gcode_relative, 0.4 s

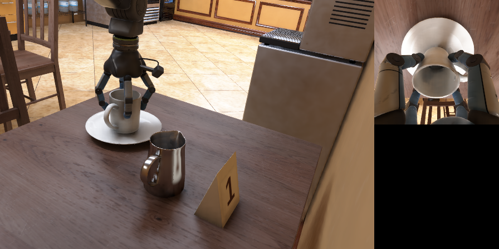R 258 -496 75, 1 0 -100, -2 100 0, 71, tips 0 -44 146, 42 0 146, 0 43 146, -44 -1 146. Camera -464 -422 411, 84 -29 -46, -27 -96 11

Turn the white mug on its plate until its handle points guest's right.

G91 G1 X0.2 Y0.2 Z-1.8 A0.0 B0.0 C0.0 S47.8
M100 (thumb) 0.0 -15.3 4.7
M100 (index) 23.4 -1.2 9.9
M100 (middle) 1.0 22.0 9.0
M100 (ring) -24.3 -1.7 9.9
